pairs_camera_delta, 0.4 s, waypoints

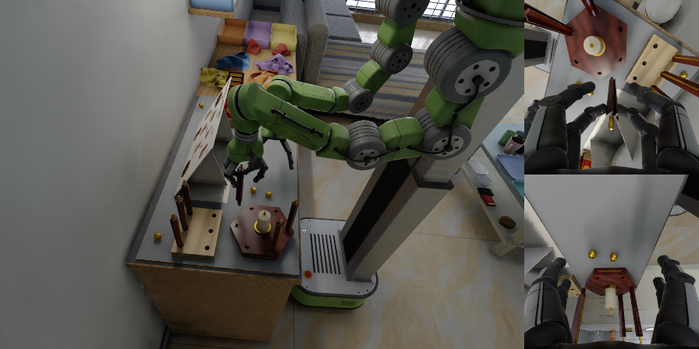R 32 -45 1020, -10 92 38, 99 11 1, 126, tips 19 -74 147, 18 74 147, -18 74 147, -18 -74 147. L -54 6 820, -9 67 73, -93 21 -31, 47, tips 18 31 147, 18 -31 146, -18 -13 145, -18 13 145. Base. Camera 1645, 8 -67 -74

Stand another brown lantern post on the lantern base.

R: position x=+0 y=+0 z=+0 rotation rx=+0.0 ry=+0.0 rz=+0.0 index index_x=+0 index_y=+0 index_z=+0 middle middle_x=+0 middle_y=+0 middle_z=+0 ring ring_x=+0 ring_y=-1 ring_z=+0 | L: position x=+51 y=-1 z=+17 rotation rx=+1.5 ry=-10.4 rz=-12.0 grip=-1 thumb thumb_x=+0 thumb_y=+0 thumb_z=+0 index index_x=+0 index_y=+0 index_z=+0 middle middle_x=+0 middle_y=+17 middle_z=-8 ring ring_x=+0 ring_y=-17 ring_z=-8 | base forward=+0 left=+0 turn_left=+0.0
